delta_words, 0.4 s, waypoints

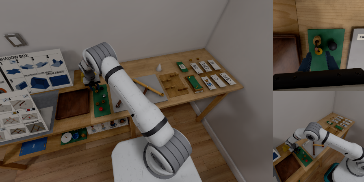R -320 749 590, 0 100 0, 95 0 32, 38. Base. Head -14 53. Camera 803, 0 80 60, 100 0 0

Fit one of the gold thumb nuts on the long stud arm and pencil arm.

R right 1 down 32 near 1
